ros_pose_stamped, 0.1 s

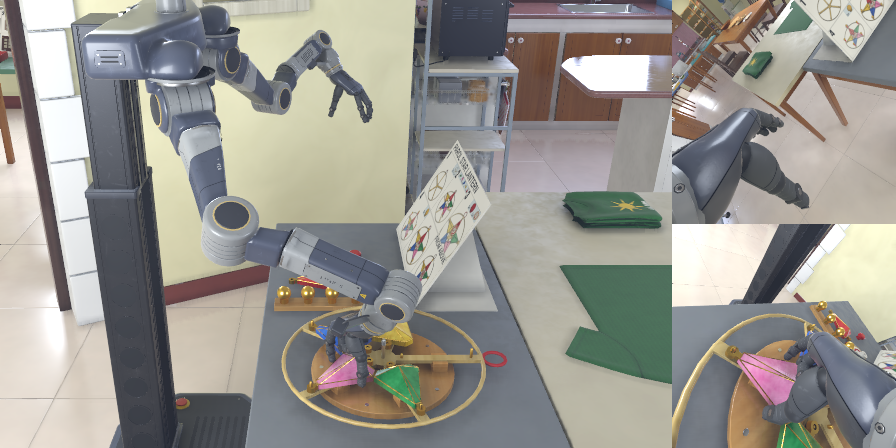R 390 -425 830, -1 1 -100, -59 81 2, 52, tips 15 1 124, 15 90 125, 6 45 63, -10 42 56, -22 42 51. L 420 630 999, -1 0 -100, -90 43 0, 96, tips 15 12 123, 21 -106 124, 4 -106 125, -13 -107 122, -28 -104 102. Base. Camera 352 -1539 1650, 1 90 -43, 100 -1 1
right_pose: {position: {x: 0.3896, y: -0.4245, z: 0.8296}, orientation: {x: 0.311, y: -0.950, z: -0.006, w: 0.006}}
right_gripper: {position: 0.0518}
right_thumb: {thumb_x: 0.0151, thumb_y: 0.0005, thumb_z: 0.1243}
right_index: {index_x: 0.0150, index_y: 0.0901, index_z: 0.1255}
right_middle: {middle_x: 0.0063, middle_y: 0.0445, middle_z: 0.0632}
right_ring: {ring_x: -0.0102, ring_y: 0.0417, ring_z: 0.0564}
right_little: {little_x: -0.0220, little_y: 0.0419, little_z: 0.0509}
left_pose: {position: {x: 0.4198, y: 0.6305, z: 0.9995}, orientation: {x: 0.533, y: -0.846, z: 0.000, w: 0.003}}
left_gripper: {position: 0.0960}
left_thumb: {thumb_x: 0.0151, thumb_y: 0.0120, thumb_z: 0.1231}
left_index: {index_x: 0.0211, index_y: -0.1057, index_z: 0.1242}
left_middle: {middle_x: 0.0040, middle_y: -0.1062, middle_z: 0.1253}
left_ring: {ring_x: -0.0125, ring_y: -0.1069, ring_z: 0.1215}
left_little: {little_x: -0.0281, little_y: -0.1044, little_z: 0.1022}
base: {forward: 0.0000, left: 0.0000, turn_left: 0.000}

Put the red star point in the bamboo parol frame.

right_pose: {position: {x: 0.3897, y: -0.4246, z: 0.8296}, orientation: {x: 0.311, y: -0.950, z: -0.006, w: 0.006}}
right_gripper: {position: 0.0587}
right_thumb: {thumb_x: 0.0151, thumb_y: -0.0043, thumb_z: 0.1243}
right_index: {index_x: 0.0151, index_y: 0.0975, index_z: 0.1254}
right_middle: {middle_x: 0.0063, middle_y: 0.0429, middle_z: 0.0706}
right_ring: {ring_x: -0.0102, ring_y: 0.0406, ring_z: 0.0622}
right_little: {little_x: -0.0215, little_y: 0.0402, little_z: 0.0553}
left_pose: {position: {x: 0.4198, y: 0.6303, z: 0.9996}, orientation: {x: 0.533, y: -0.846, z: 0.000, w: 0.003}}
